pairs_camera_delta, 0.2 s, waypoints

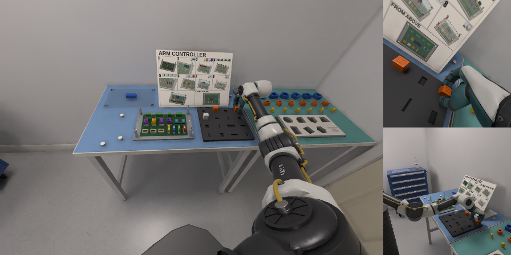R 267 -115 872, -8 68 73, -9 -74 67, 30, tips 15 24 124, 24 69 125, 6 70 126, -10 40 66, -21 39 60. Base. Head -36 40. Camera 574, 9 -68 -73

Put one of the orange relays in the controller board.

position x=+0 y=+1 z=+0 rotation rx=+0.1 ry=-0.3 rz=-0.3 grip=-17 thumb thumb_x=+0 thumb_y=+6 thumb_z=+0 index index_x=+0 index_y=-9 index_z=+0 middle middle_x=+0 middle_y=-10 middle_z=+0 ring ring_x=+0 ring_y=+0 ring_z=+0 little little_x=+0 little_y=+0 little_z=+0 | base forward=+0 left=+0 turn_left=+0.0
